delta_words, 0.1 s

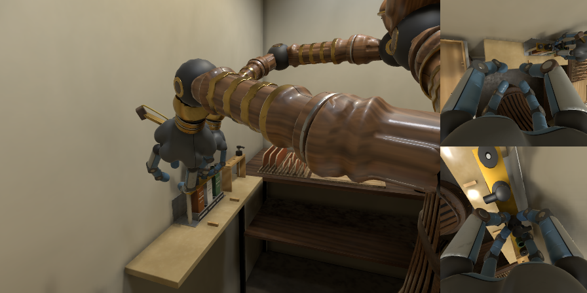R -74 397 1082, -21 97 10, -7 -12 99, 26, tips 0 -23 178, 24 -1 179, 2 22 177, -21 1 175. L -109 255 690, -25 79 56, -32 -61 72, 43, tips 0 31 179, 31 0 179, 0 -31 179, -31 0 179. Base. Camera 552, -1 27 96, 100 4 0

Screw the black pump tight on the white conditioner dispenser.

R left 2 up 1 near 1 tipnear 5 cw 23 tipleft 3 close 15t500510495i483502490m497487493r508497497 L right 0 open 1t500500500i500500500m500500500r500500500 B500500500
